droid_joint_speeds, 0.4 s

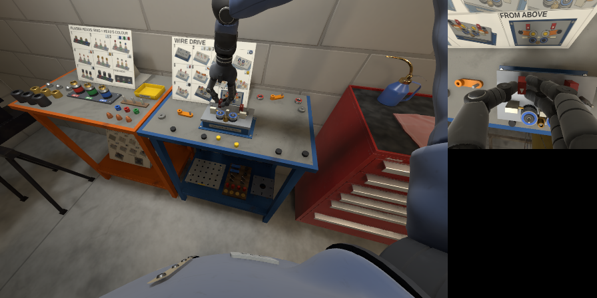R joints 123 22 -124 104 -58 20 -78, 782 -42 97, 10 7 -99, -34 -94 -10, 10, tips 0 -18 176, 15 15 178, -15 14 178. Torso joints 605. Base. Camera 133 -9 535, 63 -4 -77, -7 -100 0

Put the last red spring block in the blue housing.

[-0.01, -0.06, -0.02, -0.07, -0.05, 0.08, -0.03, 1.00, 0.000, 0.000, 0.000, 0.000, 0.000, 0.000, 0.000, 0.000, 0.000, 0.000, 0.000, 0.000, 0.000]
